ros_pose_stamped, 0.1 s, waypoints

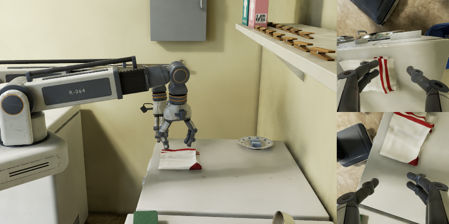R 471 -404 125, 6 7 -100, 95 -31 3, 60, tips 0 -39 145, 12 38 146, -12 38 147. L 591 -188 61, -3 -18 -98, 81 58 -13, 59, tips 0 39 146, 12 -38 147, -12 -38 147. Camera -296 -1256 575, 62 73 -28, 76 -65 -1
right_pose: {position: {x: 0.4707, y: -0.4044, z: 0.1255}, orientation: {x: -0.809, y: -0.587, z: -0.044, w: 0.013}}
right_gripper: {position: 0.0599}
right_thumb: {thumb_x: 0.0000, thumb_y: -0.0392, thumb_z: 0.1452}
right_index: {index_x: 0.0115, index_y: 0.0379, index_z: 0.1464}
right_middle: {middle_x: -0.0115, middle_y: 0.0378, middle_z: 0.1466}
left_pose: {position: {x: 0.5910, y: -0.1876, z: 0.0608}, orientation: {x: 0.451, y: 0.888, z: -0.086, w: 0.028}}
left_gripper: {position: 0.0593}
left_thumb: {thumb_x: 0.0000, thumb_y: 0.0386, thumb_z: 0.1457}
left_index: {index_x: 0.0115, index_y: -0.0377, index_z: 0.1466}
left_middle: {middle_x: -0.0115, middle_y: -0.0378, middle_z: 0.1467}

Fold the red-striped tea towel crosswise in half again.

right_pose: {position: {x: 0.4707, y: -0.4044, z: 0.1254}, orientation: {x: -0.805, y: -0.592, z: -0.041, w: 0.012}}
right_gripper: {position: 0.0604}
right_thumb: {thumb_x: 0.0000, thumb_y: -0.0394, thumb_z: 0.1452}
right_index: {index_x: 0.0115, index_y: 0.0385, index_z: 0.1464}
right_middle: {middle_x: -0.0115, middle_y: 0.0384, middle_z: 0.1466}
left_pose: {position: {x: 0.6049, y: -0.1749, z: 0.0603}, orientation: {x: 0.491, y: 0.857, z: -0.139, w: 0.064}}
left_gripper: {position: 0.0590}
left_thumb: {thumb_x: 0.0000, thumb_y: 0.0387, thumb_z: 0.1457}
left_index: {index_x: 0.0115, index_y: -0.0375, index_z: 0.1465}
left_middle: {middle_x: -0.0115, middle_y: -0.0375, middle_z: 0.1467}
